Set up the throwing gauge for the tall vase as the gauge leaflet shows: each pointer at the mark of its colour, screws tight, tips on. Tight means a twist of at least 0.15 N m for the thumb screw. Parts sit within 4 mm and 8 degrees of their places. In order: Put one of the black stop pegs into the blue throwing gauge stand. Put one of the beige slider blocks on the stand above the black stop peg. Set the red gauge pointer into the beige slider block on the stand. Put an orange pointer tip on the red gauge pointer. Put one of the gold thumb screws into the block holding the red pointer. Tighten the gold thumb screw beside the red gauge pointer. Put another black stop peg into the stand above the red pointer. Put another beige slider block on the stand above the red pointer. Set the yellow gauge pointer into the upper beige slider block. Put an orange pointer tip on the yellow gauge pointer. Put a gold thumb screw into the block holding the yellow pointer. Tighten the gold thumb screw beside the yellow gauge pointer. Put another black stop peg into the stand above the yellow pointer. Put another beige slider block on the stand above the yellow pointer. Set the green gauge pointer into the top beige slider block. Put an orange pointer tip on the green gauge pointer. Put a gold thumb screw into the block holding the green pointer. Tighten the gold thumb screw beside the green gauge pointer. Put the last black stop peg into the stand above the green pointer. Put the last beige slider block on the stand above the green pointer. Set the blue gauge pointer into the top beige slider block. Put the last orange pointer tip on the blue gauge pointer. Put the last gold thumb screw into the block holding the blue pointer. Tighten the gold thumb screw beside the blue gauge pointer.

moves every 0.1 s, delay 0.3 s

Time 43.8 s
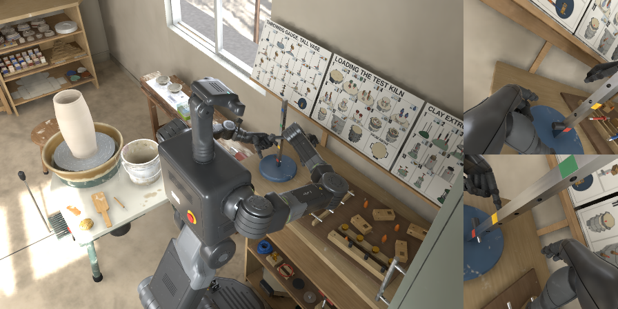C543 R581790571532594491532498595096t515488623i521606624m504606625r487607622l472604602e582745476 L547810601557537427422500438072t515512623i515394624m506457575r490460566l478460559e435777582

R513501485500498499500 L484491497504499501500t500490502i500510502e487507487
R524503473500496497500 L474487489506498502500t500487501i500511501e467496492
R532505464500495496500 L469482476508498503500t500487500i500513500
R536505460500494496500 L473481462509498504500t500490500i500512500
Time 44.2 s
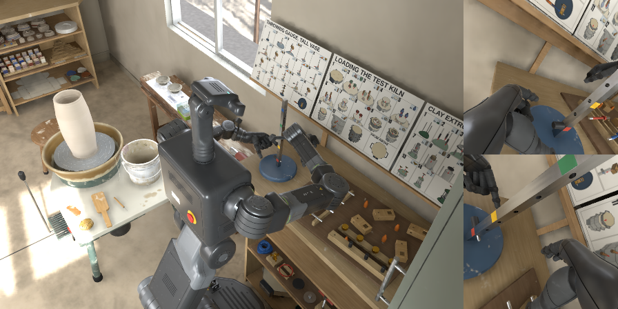C543 R583790570532594491532498595096t515488623i521606624m504606625r487607622l472604602e582745476 L545810601558538428422501438067t515509624i515398625m506457575r490460566l478460559e437784575

R539506458500494496500 L479482452509498505500t500489500i500512500
R539506459500494496500e516497453 L489485449509499506500t500487500i500513500
R536506462500494496500e512495456 L501488450508500507500t500489500i500512500e483481507
R534505465500495496500e509496459 L510490453508500507500t500491500i500511500e500499501
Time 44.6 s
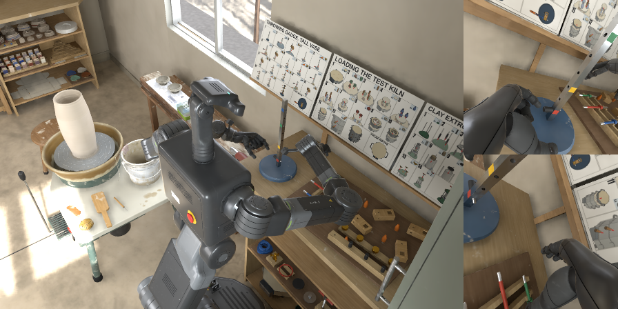C543 R596792556538592494524497597096t515488623i521606624m504606625r487607622l472604602e590746461 L534804591558549435424504435043t515494625i515414625m506457575r490460566l478460559e420780572

R535506463501495496500e506497458 L520493455509499508500t500491500i500505500e518524489
R538506460501494496500 L530496457510499509500t500500499i500501500
R539507458501494496500 L539498462510499509500t500497499i500507499m500500499r500500499
R540507458501494496500 L544499466510499509500t500498500i500502500m500499500r500499500
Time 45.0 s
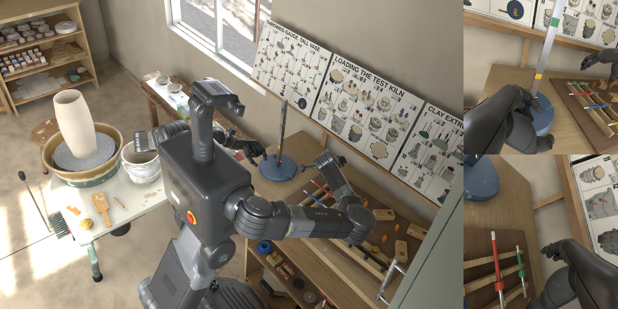C543 R611795540544590497516495599096t515488623i521606624m504606625r487607622l472604602e595745442 L534800571553563442424505435023t515480625i515429625m506457574r490460566l478460559e411773574

R539506459500494496500 L547499471510499509500t500497500i500503500
R537505461500494496500 L549500474509499508500t501490498i501508498m500500498r500500498l501500498
R530504468501495496500e498490474 L550500478508500508500t500499500i500501500m500501500r500501500l501500500
R523503476501497497500 L550501480507500508500i499497501m500500501r500500501
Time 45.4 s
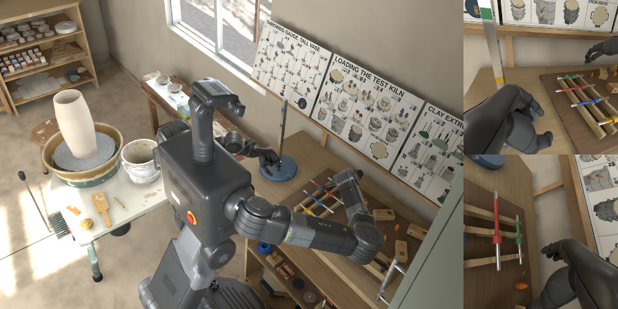C543 R627798524549587502507493600096t515488623i521606624m504606625r487607622l472604602e596743424 L550800556545576453424504435017t515477624i515433625m506456574r490460566l478460559e430789566

R512501487 L551500483507500507500t499503501
L552501483507500507500e563491490
L552501485507500507500e561479501
R498498501 L551502486507500507500e559470508
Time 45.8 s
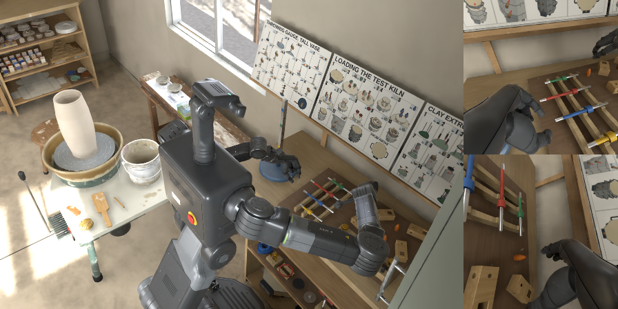C543 R638799512553585506501492600096t515488623i521606624m504606625r487607622l472604602e595739413 L568801548537584461424503435013t515474624i516434625m506457574r490460566l479461559e459795561

L550503489507500507500e556470501
L547504490507500507500e552474488
L538507492507499507500e543478482
L527509494506499506500
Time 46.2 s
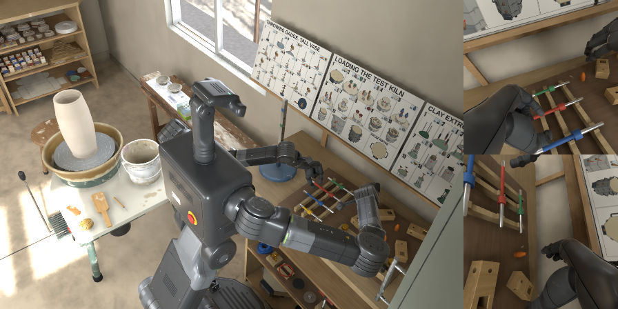C543 R639800511553585506501493600096t515488623i521606624m504606625r487607622l472604602e594739412 L592803541526592471424501435016t515475624i515432626m506456574r490460566l479460559e485787560

L514507497504500504500
hold
hold
hold
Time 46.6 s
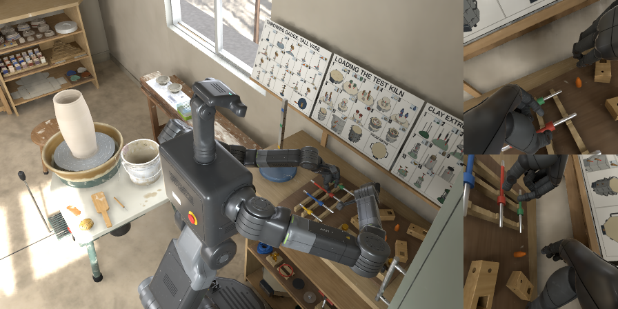C543 R639800511553585506501492600096t515488623i521606624m504606625r487607622l472604602e594739412 L607806538517596480424500435016t515475624i515432626m506456574r490460566l479460559e503778554

hold
hold
L499500500
R498499501 L499500501
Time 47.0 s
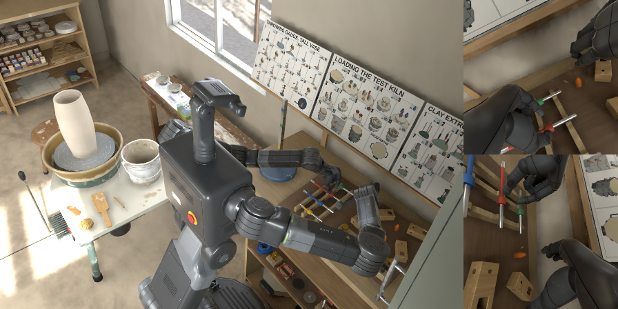C543 R639799511553585506501493600096t515488623i521606624m504606625r487607622l472604602e594739412 L607807538516597480424500435016t515475624i515432626m506456574r490460566l479460559e505777553

hold
R498499501500499500500
hold
hold
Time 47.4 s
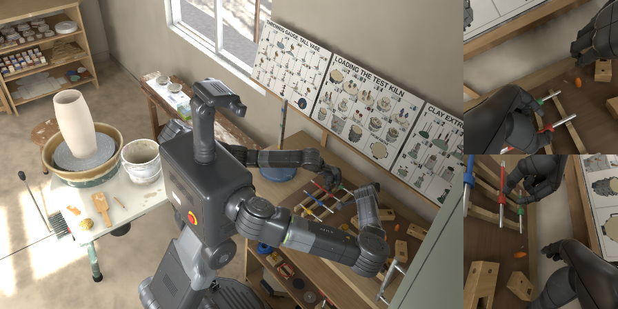C543 R639800511553585506501492600096t515488623i521606624m504606625r487607622l472604602e594739412 L607807538516597480424500435016t515475624i515432626m506456574r490460566l479460559e505777553

hold
L498508500
L497517500
L497521500501500500500
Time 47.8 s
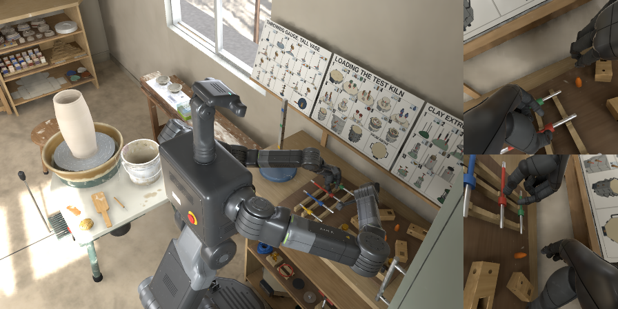C543 R639800511553585506500492600096t515488623i521606624m504606625r487607622l472604602e594739412 L607807538516597480424500435016t515475624i515432626m506456574r490460566l479460559e505777553

L498519500502499501500t500497500i500505499e500501500
L499511500t500495500i500507499e501498502
L499503501500500500500i500506500
Lt500496500i500504500
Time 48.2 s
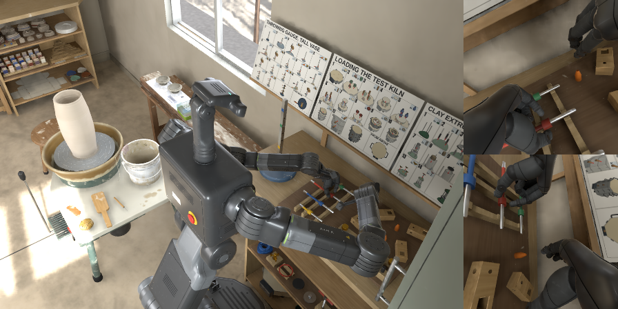C543 R639800511553585506500492600096t515488623i521606624m504606625r487607622l472604602e594739412 L607814538516597481424500435015t515474624i515432626m506456574r490460566l479460559e504779552

L498499500499500499500t500496500i501505500
Lt500496500i501506500
Lt500498499i500504499
Lt500493498i501509497m500500497r500500498l500500498
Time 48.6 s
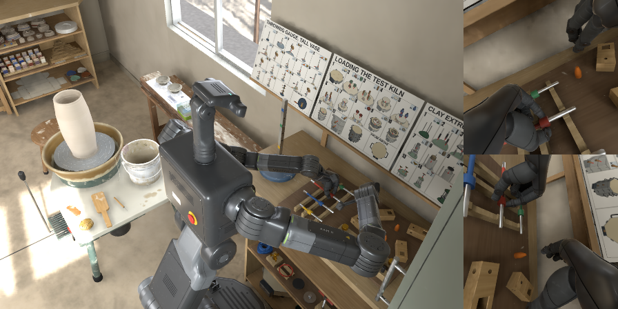C543 R639800511553585506500492600096t515488623i521606624m504606625r487607622l472604602e594739412 L607816538516597481424500435007t515469624i515439626m506456575r490460566l479460559e504778553

L499498500499500499500t501487496i502513495r500500497
L499495500t501486496i502513495m500500497r500500497l500500497
L498491501t501485496i502514495m500500497r500500497
L498487501m500500497r500500497l501499498
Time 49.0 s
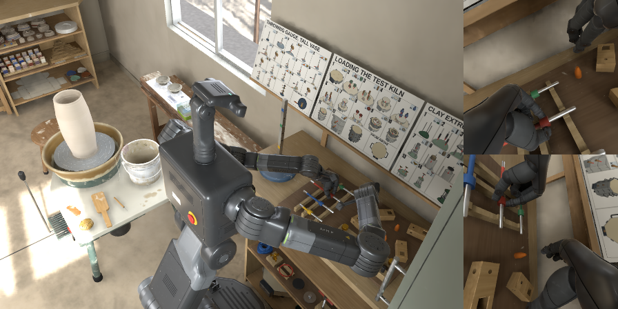C543 R639800511553585506500492600096t515488623i521606624m504606625r487607622l472604602e594739412 L607816538516597481424500435006t515469624i516441626m506456573r490460565l479460558e503779553

L499484500m500500497r500500497l501499498
L499480500m500500497r500500497l500499498
L499478500
L498484500m500500497r500499497l500500498
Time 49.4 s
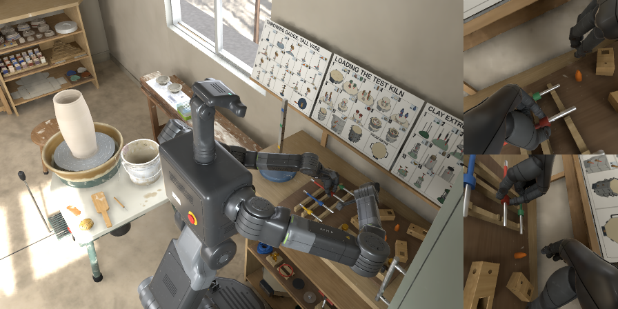C543 R639800511553585506500492600096t515488623i521606624m504606625r487607622l472604602e594739412 L607813538517596480424500435005t515468624i516441625m506456569r490460561l479460556e503778554

L499492500
Lt502485495m500500497l500499498
Lm500500497r499499499
hold
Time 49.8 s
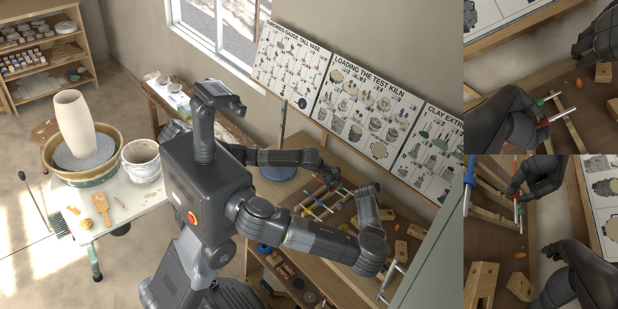C543 R639800511553585506500492600096t515488623i521606624m504606625r487607622l472604602e594739412 L607806538517596480424500435005t515468624i516441625m506456567r490459559l479459553e505777555

hold
Ri501500500r500492501l500499501 Lt502486496m500499500r500499499l500500499
Ri502500500m501500500r500462496l502480507
Rm502500500r502438471l505448498
Ri502500500r502448450l507439471
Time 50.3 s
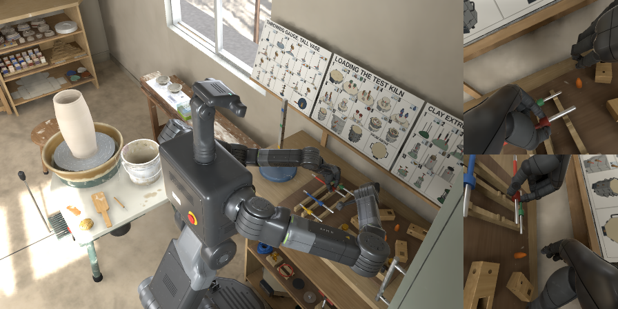C543 R639800511553585506500492600096t515488623i521606624m504606625r487607622l472604602e594739412 L607806538517596480424500435005t515468624i516441625m507456563r490458557l478458552e505776555

Rr503476452l505461452
Rl502488465
Rl500500484
Rl500501495
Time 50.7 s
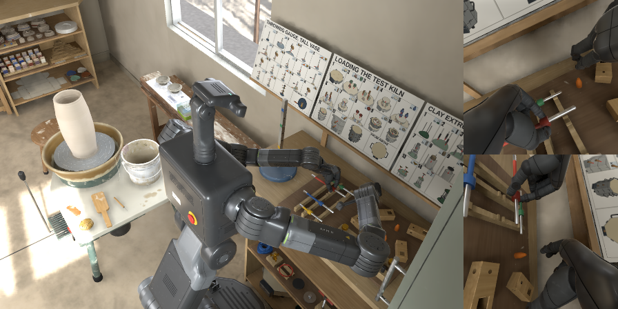C543 R639800511553585506500492600096t515488623i523606624m505606625r488551604l475563606e594739412 L607806538517596480424500435005t515468624i516441625m507455563r490457556l478458551e505776555

R503502499500500499500t500505501i500491501m500494500 L491498502
R510507497499500497500t500511501i500486501m500489500 L479497504499501499500
R518512498497500496500t500511501i500487500m500488500 L465496507
R524512503496500495500t500513500i500489500m500488500 L454496510498502498500e462514523
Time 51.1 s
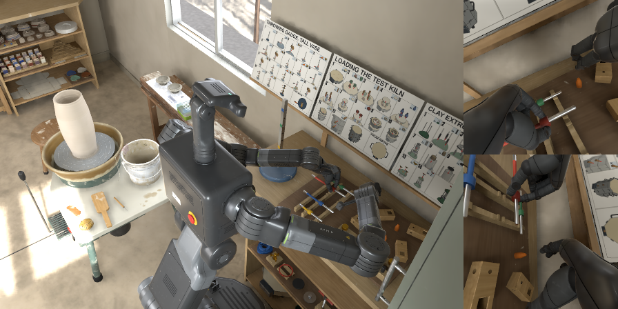C543 R639800511553585506500492600096t515488623i524605624m506606625r490540567l478538561e594739412 L607806538517596480424500435005t515468624i516441625m507455563r490457556l478458551e505776555

R526511507496501496500t500512500i500488500m500488500 L448495512497502497500e455514526
R521510508496501499500t500512500i500495500m500488500 L446495515497502497500e451512525
R514506507497500500500t500505500i500495500m500495500 L446495516497502498500e450509523
R506501503t500504500i500497500m501495500 L447495518497502498500e447504522
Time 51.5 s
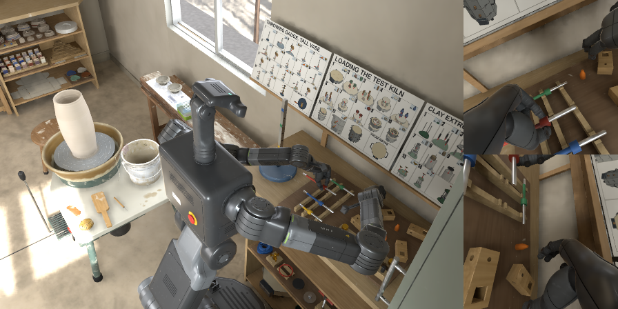C543 R646804511556582504500496600075t515501624i524589625m506592625r490540566l478539560e595740416 L595805540519596479423501436005t515468624i516441625m507455563r490457556l478458551e494781561

Ri500498500m500498500 L448495519497503498500e445499522
Rt501515499i499493500m500492499r500501498l501500498 L449495522497503497500e443494522
Rt500501500i500499500m500499500r500500499l501500500 L450495525497502498500e441489522
Rt500499500i500501500 L451495528497502498500
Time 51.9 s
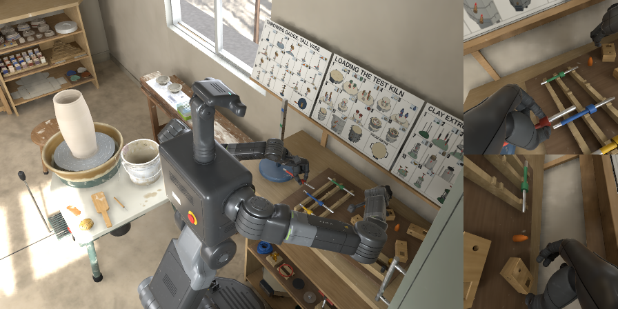C543 R653807513557582500500500600055t515511624i524580625m506582625r490540566l478539560e596740423 L573803547522594474422501438005t515468624i516441625m507455563r490457556l478458551e473785571

Rr500500501 L454494531497502498500
L457494534497503498500
L461494538496503499500
L464495542496503500500
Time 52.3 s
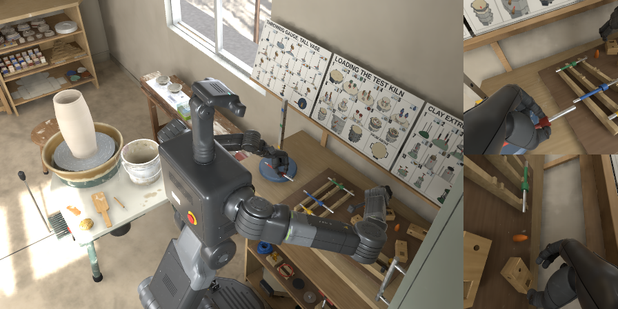C543 R653807513557582500500500600045t516518624i524577626m506578625r490540565l479539559e596740423 L556802556524592471420502440005t515468624i516441625m507455563r490457556l478458551e449781580

L471495546496503500500
L479495550496503500500
L489494553495502501500
L499494554495502503500
